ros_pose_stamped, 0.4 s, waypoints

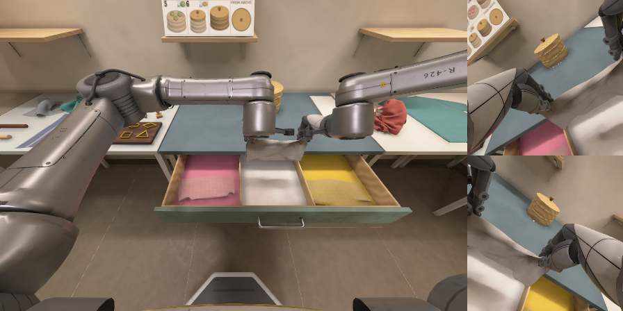R 590 -261 916, 20 0 -98, 98 0 20, 0, tips 18 46 135, 22 61 137, 5 58 135, -11 52 131. L 593 -76 917, 20 0 -98, -98 0 -20, 0, tips 18 -47 135, 28 -57 137, 6 -57 137, -11 -51 132. Base. Head 0 46. Camera 136 -2 1304, 69 0 -72, 0 -100 0
right_pose: {position: {x: 0.5904, y: -0.2611, z: 0.9163}, orientation: {x: 0.702, y: 0.705, z: 0.071, w: 0.071}}
right_gripper: {position: 0.0000}
right_thumb: {thumb_x: 0.0178, thumb_y: 0.0464, thumb_z: 0.1346}
right_index: {index_x: 0.0224, index_y: 0.0610, index_z: 0.1370}
right_middle: {middle_x: 0.0055, middle_y: 0.0585, middle_z: 0.1350}
right_ring: {ring_x: -0.0113, ring_y: 0.0524, ring_z: 0.1314}
left_pose: {position: {x: 0.5933, y: -0.0761, z: 0.9174}, orientation: {x: -0.705, y: 0.702, z: -0.069, w: 0.071}}
left_gripper: {position: 0.0000}
left_thumb: {thumb_x: 0.0178, thumb_y: -0.0469, thumb_z: 0.1354}
left_index: {index_x: 0.0278, index_y: -0.0573, index_z: 0.1367}
left_middle: {middle_x: 0.0058, middle_y: -0.0573, middle_z: 0.1366}
left_ring: {ring_x: -0.0113, ring_y: -0.0515, ring_z: 0.1316}
base: {forward: 0.0000, left: 0.0000, turn_left: 0.000}
head: {pan: 0.000, tilt: 0.800}

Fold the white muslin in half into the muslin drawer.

right_pose: {position: {x: 0.5886, y: -0.2702, z: 0.8687}, orientation: {x: 0.706, y: 0.705, z: 0.050, w: 0.049}}
right_thumb: {thumb_x: 0.0216, thumb_y: 0.0784, thumb_z: 0.1190}
right_index: {index_x: 0.0211, index_y: 0.0380, index_z: 0.1270}
right_middle: {middle_x: 0.0055, middle_y: 0.0504, middle_z: 0.1310}
right_ring: {ring_x: -0.0113, ring_y: 0.0525, ring_z: 0.1312}
left_pose: {position: {x: 0.5908, y: -0.0842, z: 0.8702}, orientation: {x: -0.704, y: 0.706, z: -0.052, w: 0.052}}
left_thumb: {thumb_x: 0.0218, thumb_y: -0.0820, thumb_z: 0.1184}
left_index: {index_x: 0.0200, index_y: -0.0356, index_z: 0.1271}
left_middle: {middle_x: 0.0058, middle_y: -0.0461, middle_z: 0.1306}
left_ring: {ring_x: -0.0113, ring_y: -0.0520, ring_z: 0.1315}
base: {forward: 0.0000, left: 0.0002, turn_left: 0.000}
